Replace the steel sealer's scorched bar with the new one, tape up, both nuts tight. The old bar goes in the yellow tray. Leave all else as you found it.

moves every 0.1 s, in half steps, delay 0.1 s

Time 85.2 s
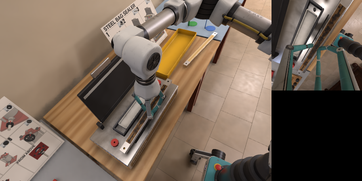C551 R497631324504600503586498448015t500480698i504511695m497510695e557569395

hold
hold
hold
R499492496
R499490493
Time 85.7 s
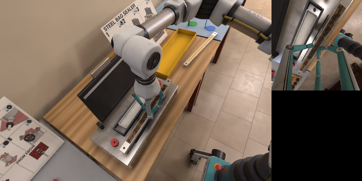C551 R497630324504600503586498448015t500480698i504511695m497510695e557569395

R500488494
R504488499
R504488501
R506488503
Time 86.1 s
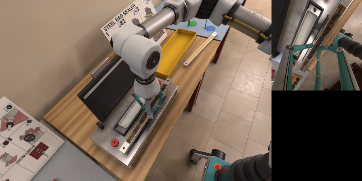C551 R497630324504600503586498448015t500480698i504511695m497510695e557568395

R503488500
R501488496
R500488494
R499486493
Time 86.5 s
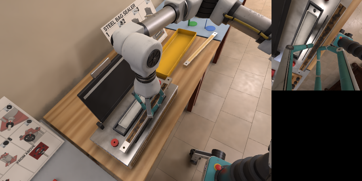C551 R497629324504600503586498449015t500480698i504511695m497510695e557568395

R499486496
R501486499
R504488501
R506488503
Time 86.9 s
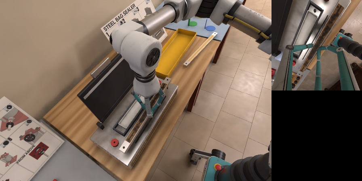C551 R497627324504600503586498449016t500480698i504511695m497511695e557567395

R504488499
R500486494
hold
hold
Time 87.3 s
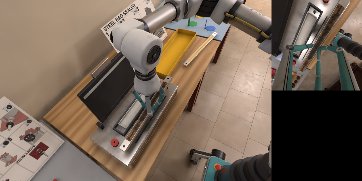C551 R497626324504600503586498449016t500480698i504511695m498511695e558567395

hold
R500494497
hold
hold
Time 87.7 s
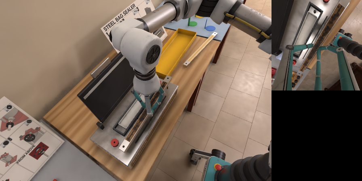C551 R497625324504600503586498449016t500480698i504511695m497511695e557566395

R506480500508500511500
R513470507517500523500
R525466529522500531500
R537474556524500533500
